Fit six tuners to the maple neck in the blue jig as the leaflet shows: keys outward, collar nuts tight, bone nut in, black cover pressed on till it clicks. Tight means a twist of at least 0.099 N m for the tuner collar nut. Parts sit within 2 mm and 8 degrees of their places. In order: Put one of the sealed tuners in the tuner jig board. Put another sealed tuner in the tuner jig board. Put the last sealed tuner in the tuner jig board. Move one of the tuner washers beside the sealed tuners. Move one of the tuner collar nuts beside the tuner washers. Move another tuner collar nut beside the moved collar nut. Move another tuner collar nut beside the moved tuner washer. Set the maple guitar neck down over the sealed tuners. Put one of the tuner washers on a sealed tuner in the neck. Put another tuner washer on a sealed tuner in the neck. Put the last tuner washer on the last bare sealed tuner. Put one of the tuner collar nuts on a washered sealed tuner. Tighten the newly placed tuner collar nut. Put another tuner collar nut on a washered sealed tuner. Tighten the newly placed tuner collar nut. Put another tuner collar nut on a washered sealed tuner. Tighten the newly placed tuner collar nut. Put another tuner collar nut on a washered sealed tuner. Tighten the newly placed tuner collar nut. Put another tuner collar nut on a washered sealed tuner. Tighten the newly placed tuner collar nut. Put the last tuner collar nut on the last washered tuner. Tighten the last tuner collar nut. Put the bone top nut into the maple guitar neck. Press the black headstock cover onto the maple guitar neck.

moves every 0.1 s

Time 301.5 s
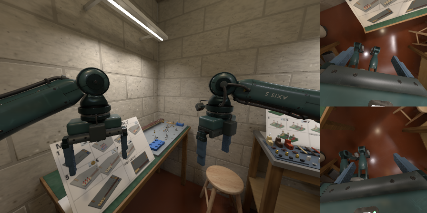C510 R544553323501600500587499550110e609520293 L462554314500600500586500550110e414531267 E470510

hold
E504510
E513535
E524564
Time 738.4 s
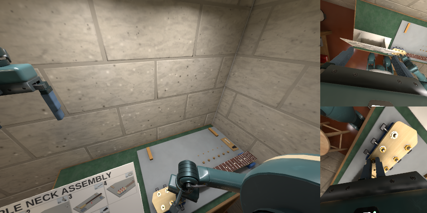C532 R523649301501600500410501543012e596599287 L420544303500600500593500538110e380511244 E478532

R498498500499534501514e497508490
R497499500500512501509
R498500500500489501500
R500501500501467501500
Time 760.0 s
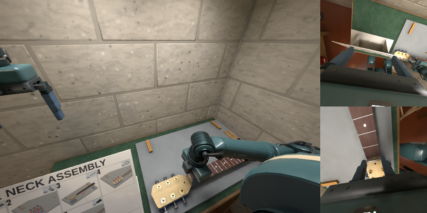C533 R534628306500600500535500406042e607578296 L421546299500600500593500538110e381514239 E478532

hold
R500500501
R500502501
R499504500
R500505500
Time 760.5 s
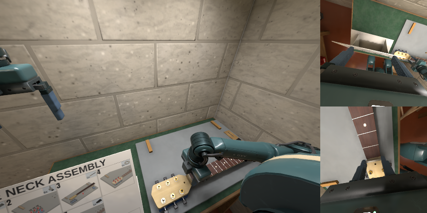C533 R534629306500600500535500406042e607579296 L421546299500600500593500538110e381514239 E478532

R500504500
R501503500
hold
R501501500
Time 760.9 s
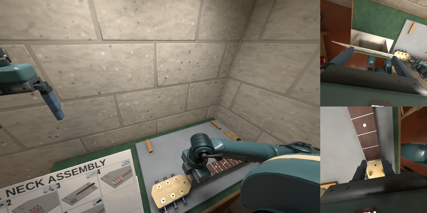C533 R534630307500600500535500406042e608579295 L421546299500600500593500538110e381514239 E478532

R501500501
R502500501
R500500500
R500500500
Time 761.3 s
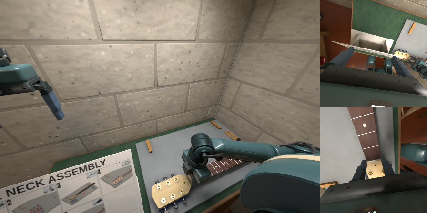C533 R536626311500600500535500406042e610575300 L423543303500600500592500538110e383510243 E478532

hold
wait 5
R500501500
R500503500
R500504500
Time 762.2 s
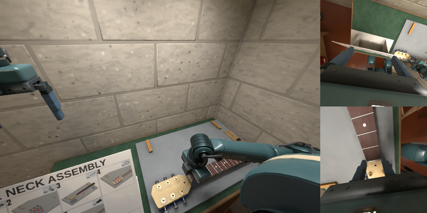C533 R534630307500600500535500406042e608579295 L421546299500600500593500538110e381514239 E478532

R500503500
R500500500
hold
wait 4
R500500500500500500514
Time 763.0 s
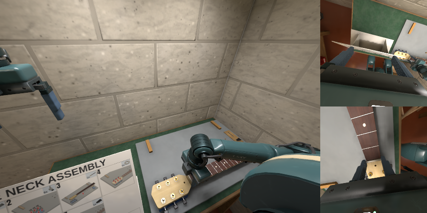C533 R534630307500600500535500406043e607579295 L421546299500600500593500538110e381514239 E478532

R500500500500500500509
hold
hold
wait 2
R501494501
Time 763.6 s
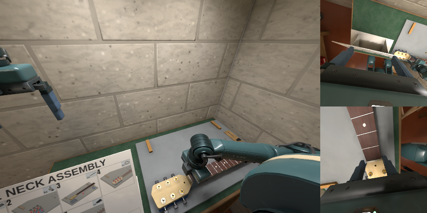C533 R534630306500600500535500406051e607579295 L421546299500600500593500538110e381514239 E478532

R503489502
R512486508
R523487515500500500480
R535489522
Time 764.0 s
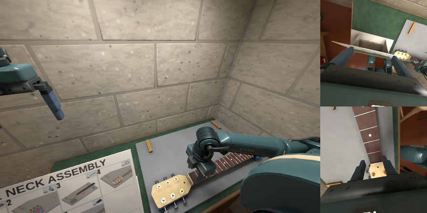C533 R541625311500600500535500406044e612572294 L421546299500600500593500538110e381514239 E478532

R543492527
R546494529
R547496530
R548497531500501500500
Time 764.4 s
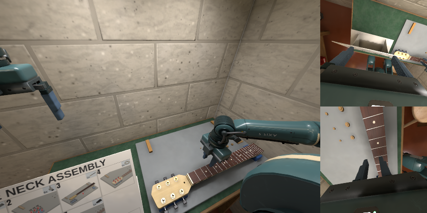C533 R560622323500600500535500406031e621549287 L421546299500600500593500538110e381514239 E478532

R548499530
R548500530
R549501531
R549502531
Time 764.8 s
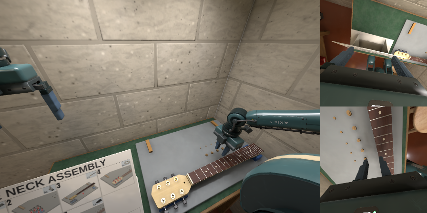C533 R580622336499600500534500406031e622536283 L421546299500600500593500538110e381514239 E478532

R547503530501500499500
R548503530
R547504530
R547506531500499499500
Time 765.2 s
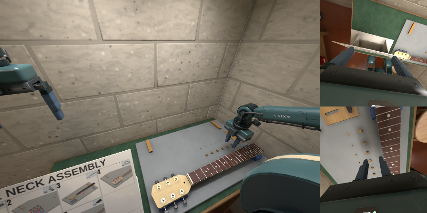C533 R600623348499600500534500406031e622537283 L421546299500600500593500538110e381514239 E478532

R548507532
R547509531
R545510530501500499500
R539512527
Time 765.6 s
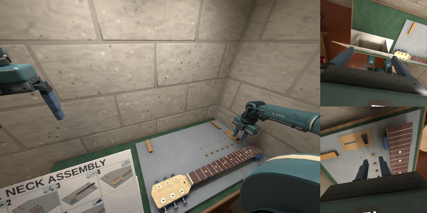C533 R619626360499600500534500406031e621549287 L421546299500600500593500538110e381514239 E478532

R534513523
R526515518
R518515513
R509514508
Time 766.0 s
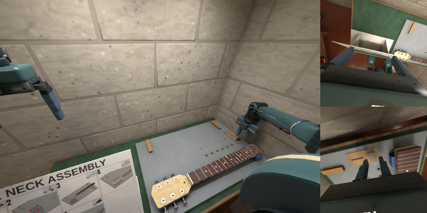C533 R629633366499600500534501406031e615562294 L421546299500600500593500538110e381514239 E478532

R503511504
R500506501
R500502500500500499500
R500500500
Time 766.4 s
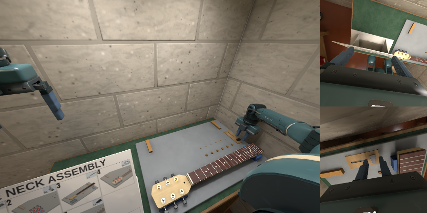C533 R629635367500600500534500406031e614564295 L421546299500600500593500538110e381514239 E478532

hold
R500500500500500500496
R499503500500499500500
R498505501
R498508501500499500506
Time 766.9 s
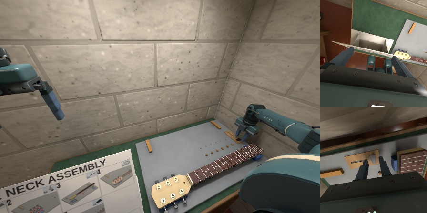C533 R629636367500600500535500406031e614565295 L421546299500600500593500538110e381514239 E478532

R498508501
R499507500
R500505500
R500503500
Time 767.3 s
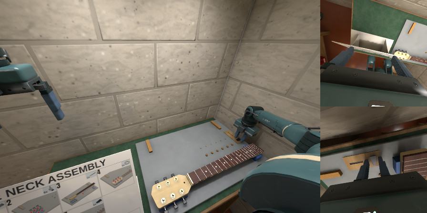C533 R628639367500600500536500407027e613567296 L421546299500600500593500538110e381514239 E478532

hold
hold
R500500500500500500481
hold
